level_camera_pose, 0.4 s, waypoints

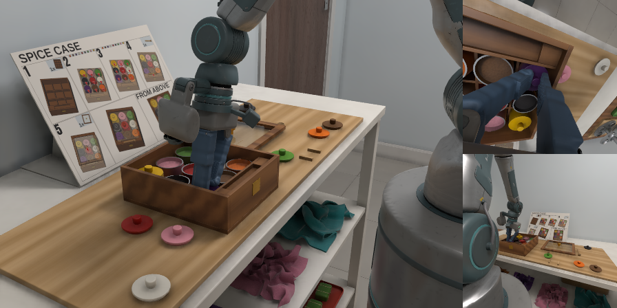R -52 393 751, -14 96 -23, -49 -27 -83, 14. Base. Camera 1270, 0 41 91, 100 0 0
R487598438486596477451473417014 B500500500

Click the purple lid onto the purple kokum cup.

R487593438487596477451473417008
